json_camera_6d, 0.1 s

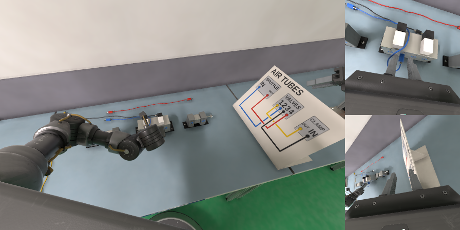R 558 -121 574, -43 6 90, 90 15 41, 34. L -103 80 709, -15 1 99, 97 -18 15, 26. Base. Head 12 50. Camera 670, 0 -65 -76
{"right": {"position": [0.558, -0.121, 0.574], "rotation": [0.114, -0.987, 0.116, 0.897, 0.153, 0.414], "gripper": 0.034}, "left": {"position": [-0.103, 0.080, 0.709], "rotation": [-0.180, -0.983, -0.014, 0.972, -0.180, 0.148], "gripper": 0.026}, "base": [0.000, 0.000, 0.000], "head": [0.201, 0.864]}

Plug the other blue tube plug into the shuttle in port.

{"right": {"position": [0.532, -0.094, 0.572], "rotation": [0.107, -0.991, 0.075, 0.947, 0.124, 0.297], "gripper": 0.034}, "left": {"position": [-0.103, 0.061, 0.692], "rotation": [-0.168, -0.985, -0.046, 0.976, -0.172, 0.131], "gripper": 0.029}, "base": [0.000, 0.000, 0.000], "head": [0.200, 0.864]}
